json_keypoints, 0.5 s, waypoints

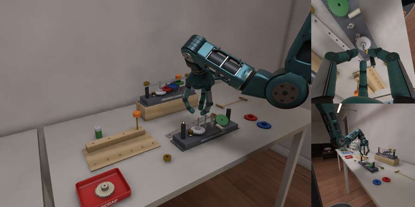R 401 106 927, 0 0 -100, -55 83 0, 27, tips 0 -22 152, 19 11 153, -19 11 152. Base. Camera -151 546 1257, 83 -39 -40, -44 -90 -3
{"arm": {"points": [401.0, 106.6, 1046.8, 414.3, 86.7, 926.9, 388.3, 125.8, 926.7], "thumb": [0.0, -21.9, 151.9], "index": [18.7, 10.8, 152.6], "middle": [-18.8, 10.9, 152.4]}, "base": [0.0, 0.0, 0.000]}

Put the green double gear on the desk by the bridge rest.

{"arm": {"points": [501.0, 29.9, 1024.7, 458.9, 1.4, 913.4, 441.0, 44.5, 919.1], "thumb": [0.0, -22.0, 151.9], "index": [19.4, 11.2, 152.6], "middle": [-19.1, 10.3, 152.5]}}
